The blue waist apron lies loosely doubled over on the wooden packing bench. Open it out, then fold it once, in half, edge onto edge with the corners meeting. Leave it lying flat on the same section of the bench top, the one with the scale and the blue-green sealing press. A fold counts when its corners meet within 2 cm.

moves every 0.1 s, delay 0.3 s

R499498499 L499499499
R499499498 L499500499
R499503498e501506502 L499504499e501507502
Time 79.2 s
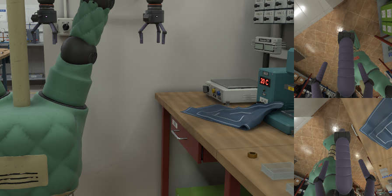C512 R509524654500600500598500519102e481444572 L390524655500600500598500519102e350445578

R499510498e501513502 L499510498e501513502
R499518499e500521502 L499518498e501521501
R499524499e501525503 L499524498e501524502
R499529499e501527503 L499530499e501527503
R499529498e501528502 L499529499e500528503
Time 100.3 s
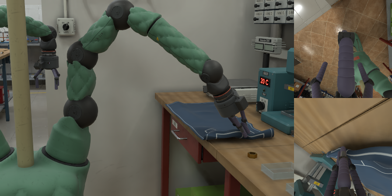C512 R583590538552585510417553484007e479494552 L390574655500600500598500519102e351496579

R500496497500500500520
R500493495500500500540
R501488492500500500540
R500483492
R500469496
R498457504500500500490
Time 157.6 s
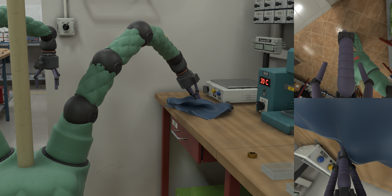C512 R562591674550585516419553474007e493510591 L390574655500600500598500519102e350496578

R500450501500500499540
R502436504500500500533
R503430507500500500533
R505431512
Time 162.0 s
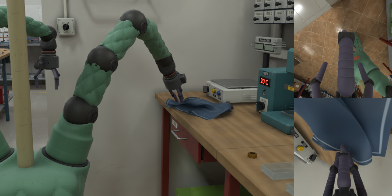C512 R541592676536585539443553437015e488501580 L390574655500600500598500519102e350496578

hold
R499497499
R505479505
R512461512
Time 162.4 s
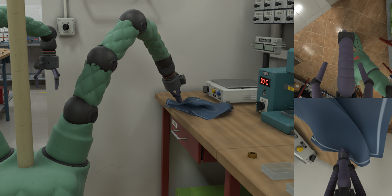C512 R540593675536585540443553437002e487501579 L390574655500600500598500519102e350496578

R524452523
R530456529
R525471524
R515484514
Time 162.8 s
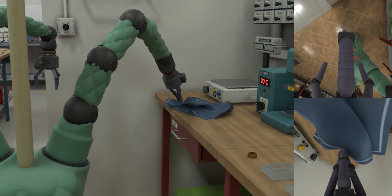C512 R542587677536585540443553437002e488500580 L390574655500600500598500519102e350496578

R505492504
hold
hold
hold
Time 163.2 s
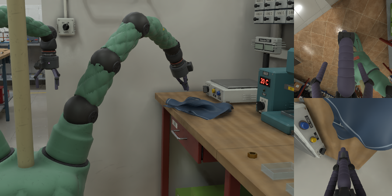C512 R550578685535585539443553437002e490503585 L390575655500600500598500519102e350496578

R488504489500500500540
R479511479500500500540
R475523476500500500540
R481531480500500500540
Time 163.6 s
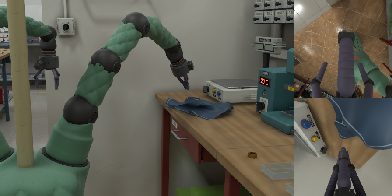C512 R550578685536585540443553437002e490503585 L390574655500600500598500519102e350496578

R489535489500500500540
R495530494500500500526
R496519496
R496508495500500500495
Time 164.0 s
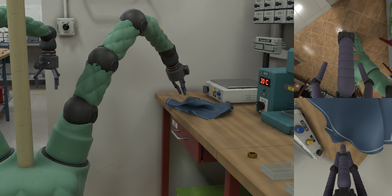C512 R543585679536585540443553437037e488501581 L390574654500600500598500519102e350496578

R495504494
R495503495499500500474
R496503495
R496501496500500500477
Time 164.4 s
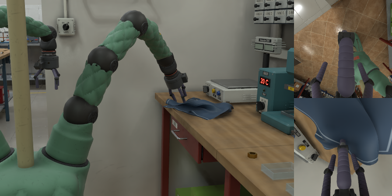C512 R542591678536584540443554437053e488502581 L390574655500600500598500519102e350496578

R496502495
R496502496500500501480
R497502496
R497502497
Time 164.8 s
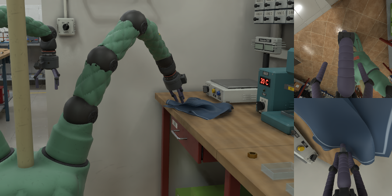C512 R541593676536585539443553437015e488501580 L390574655500600500598500519102e350496578

hold
R499497499
R504480504
R511461511
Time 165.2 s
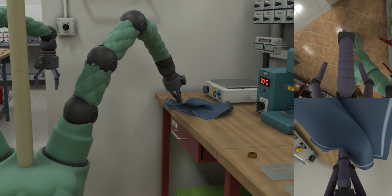C512 R541594676535585539443553437002e488501580 L390574655500600500598500519102e350496578

R522450522
R529453529
R524469525
R515483515
